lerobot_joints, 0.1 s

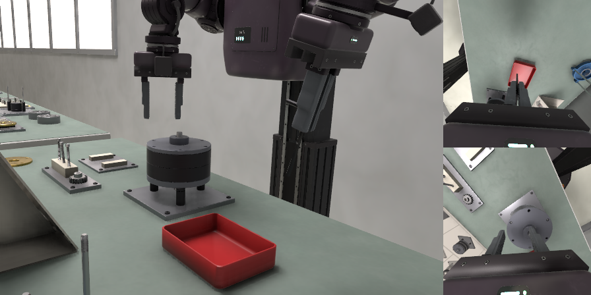R joints 114 5 -110 98 -69 21 -57, 423 40 180, 0 0 -100, -86 50 0, 52. L joints 142 70 -143 91 -81 29 24, 459 428 222, 4 -26 -97, 99 14 0, 5. Torso joints 778. Base. Camera 855 725 293, -64 -74 -22, -76 65 4
{"right_j1.pos": 114.2, "right_j2.pos": 5.3, "right_j3.pos": -109.5, "right_j4.pos": 98.1, "right_j5.pos": -69.4, "right_j6.pos": 21.0, "right_j7.pos": -57.2, "right_grip.pos": 47, "left_j1.pos": 141.9, "left_j2.pos": 70.3, "left_j3.pos": -142.9, "left_j4.pos": 90.6, "left_j5.pos": -80.8, "left_j6.pos": 29.1, "left_j7.pos": 23.8, "left_grip.pos": 4, "t1.pos": 777.9, "forward.pos": 0.0, "left.pos": 0.0, "turn_left.pos": 0.0}

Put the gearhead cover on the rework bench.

{"right_j1.pos": 113.9, "right_j2.pos": 0.5, "right_j3.pos": -108.6, "right_j4.pos": 96.6, "right_j5.pos": -68.6, "right_j6.pos": 21.1, "right_j7.pos": -53.5, "right_grip.pos": 47, "left_j1.pos": 141.8, "left_j2.pos": 70.3, "left_j3.pos": -142.8, "left_j4.pos": 90.6, "left_j5.pos": -80.8, "left_j6.pos": 29.1, "left_j7.pos": 23.8, "left_grip.pos": 0, "t1.pos": 777.8, "forward.pos": 0.0, "left.pos": 0.0, "turn_left.pos": 0.0}
